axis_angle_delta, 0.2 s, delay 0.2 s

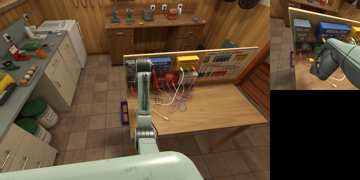R 129 663 263, -28 4 -96, 59 79 -14, 0, tips 24 41 129, 25 67 131, 8 54 76, -14 52 68. Base. Head 83 48. Camera 39 79 847, 8 66 -74, 99 -12 0

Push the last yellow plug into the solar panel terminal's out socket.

position: -1.5 2.4 1.1; rotation: -0.29 0.24 0.93 4.1; gripper: 0.0; thumb: 0.0 0.7 -0.3; index: 0.1 -0.7 -0.3; middle: 0.0 0.0 0.0; ring: 0.0 0.0 0.0
base: 0.0 0.0 0.0
